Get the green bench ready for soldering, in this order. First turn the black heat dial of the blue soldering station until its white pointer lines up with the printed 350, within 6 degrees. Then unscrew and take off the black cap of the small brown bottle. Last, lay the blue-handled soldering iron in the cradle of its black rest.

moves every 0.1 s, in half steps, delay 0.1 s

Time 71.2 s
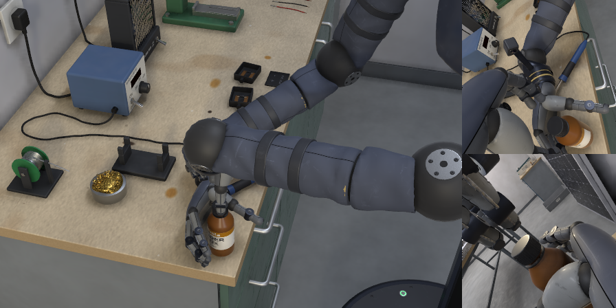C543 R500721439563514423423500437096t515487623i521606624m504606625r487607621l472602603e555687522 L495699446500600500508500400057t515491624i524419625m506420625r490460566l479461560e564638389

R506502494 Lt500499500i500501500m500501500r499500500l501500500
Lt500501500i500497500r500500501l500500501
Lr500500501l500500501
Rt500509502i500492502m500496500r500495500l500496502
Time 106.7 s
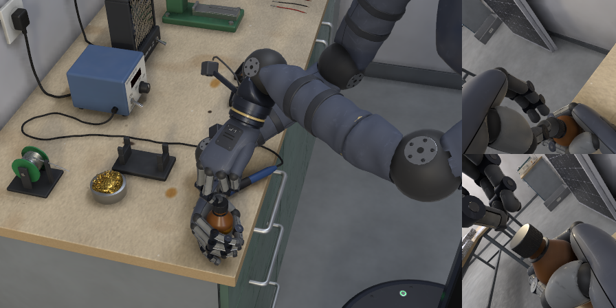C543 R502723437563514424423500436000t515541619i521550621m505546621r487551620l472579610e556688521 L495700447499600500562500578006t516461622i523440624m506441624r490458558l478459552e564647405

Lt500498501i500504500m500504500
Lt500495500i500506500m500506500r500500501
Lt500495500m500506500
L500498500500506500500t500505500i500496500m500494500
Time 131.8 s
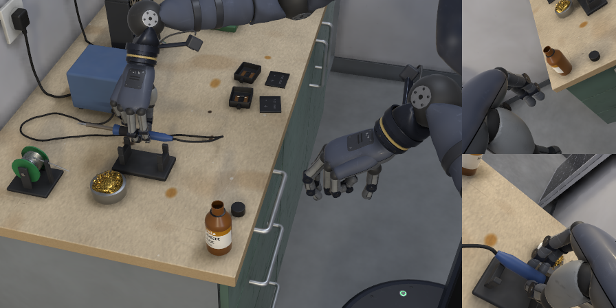C543 R457713500500600500474500403012t515533624i524560625m506560625r490542556l478542551e534666550 L544686432500600500599500490062t515492625i523415626m506415626r490460566l479461560e598653356

R500538500
R501534502
R500526500
R502516499
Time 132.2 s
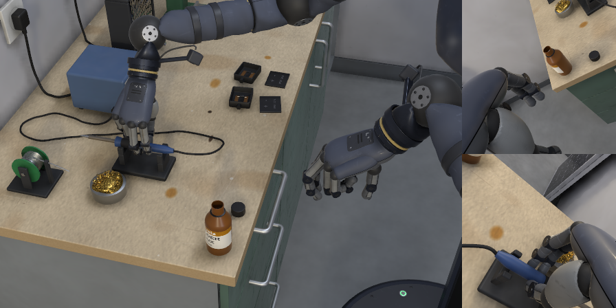C543 R457721501500600500474500403012t515533624i524560625m506560625r490542556l478542551e535667548 L544686432500600500599500490062t515492625i523415626m506415626r490460566l479461560e598653356

R502508499
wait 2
Rt500507498i499496499m500496499
Rt501500500i500499500m500499500
Rt500499500i500502500m500502500
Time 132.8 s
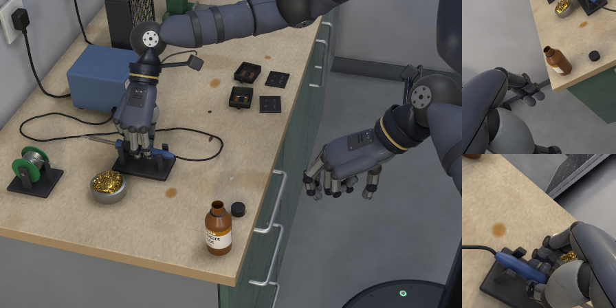C543 R457723500500600500474500403012t515533624i524560625m506560625r490542556l478542551e535668547 L544686432500600500599500490062t515492625i523415626m506415626r490460566l479461560e598653356

Rt500498500i500503500m500503500
Rt500497500i500504500m500504500
Rt500492500i500508500m500508500r500499502l500499501
Rt500490500i500509500m500510500r500497503l501497503
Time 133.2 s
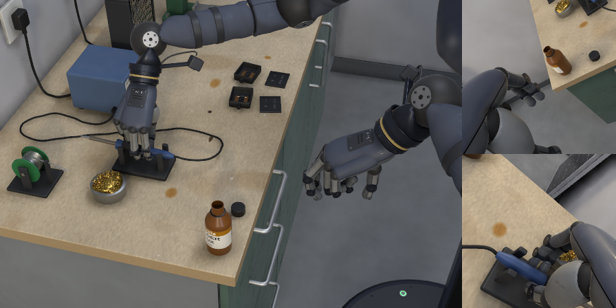C543 R457724501500600500474500403018t515530624i524563625m506563625r490542556l478542551e535668547 L544686432500600500599500490062t515492625i523415626m506415626r490460566l479461560e598653356

Ri500507500r500499506l500499504
Rr500500504l500499503
Rt500499500r500499503l500501504
Rr500500502l501499504
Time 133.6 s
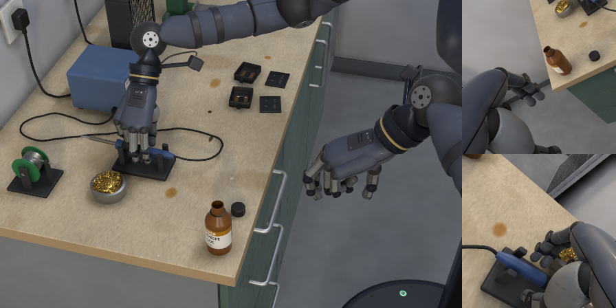C543 R457724501500600500474500403037t515521624i524572625m506573625r490540561l478540555e535668547 L544686432500600500599500490062t515492625i523415626m506415626r490460566l479461560e598653356

Rr500500502l501499504
R500488500r500500502
R500466500r500500502
R504444500
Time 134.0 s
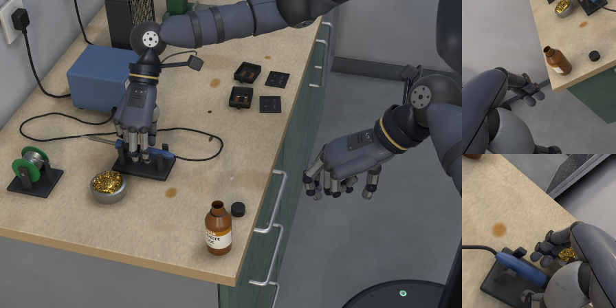C543 R457723500500600500474500403037t515521624i524573625m506573625r490540564l479539559e535668547 L544686432500600500599500490062t515492625i523415626m506415626r490460566l479461560e598653356

R514428496r500501501
R529418494t500492500i500509500m500508500
R547414488t500483500i500517500m500516500e519490535
R556416485t500484500i500516500m500516500e521492534
